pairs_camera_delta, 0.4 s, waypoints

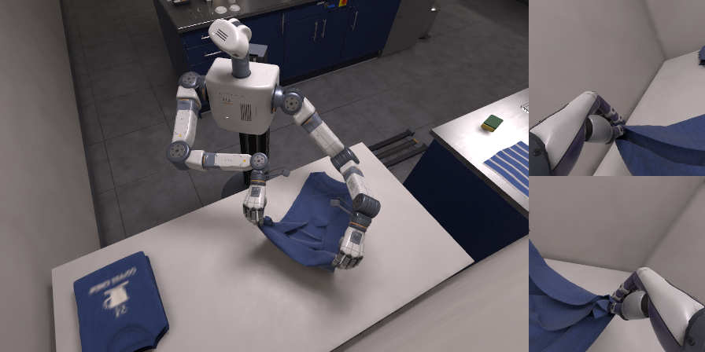R -15 173 1074, 5 89 44, -24 44 -86, 0, tips 14 36 126, 20 51 126, 3 51 127, -13 46 122, -28 49 109. L 248 300 981, -29 81 50, 26 -44 86, 0, tips 16 -40 125, 22 -51 126, 4 -48 126, -12 -47 122, -28 -49 110. Base. Camera 1183, 0 -59 -81

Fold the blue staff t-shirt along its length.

R: position x=+32 y=-4 z=+2 rotation rx=+0.1 ry=-1.9 rz=-2.5 thumb thumb_x=+3 thumb_y=+23 thumb_z=-8 index index_x=+0 index_y=-10 index_z=-4 middle middle_x=+1 middle_y=-7 middle_z=-4 ring ring_x=+0 ring_y=+0 ring_z=+0 little little_x=+0 little_y=+0 little_z=+0 | L: position x=+39 y=-16 z=+12 rotation rx=+0.0 ry=-1.9 rz=-2.6 thumb thumb_x=+0 thumb_y=-18 thumb_z=-6 index index_x=-2 index_y=+11 index_z=-4 middle middle_x=+0 middle_y=+4 middle_z=-2 ring ring_x=+0 ring_y=+0 ring_z=+0 little little_x=+0 little_y=-1 little_z=+0 | base forward=+0 left=+0 turn_left=-2.9
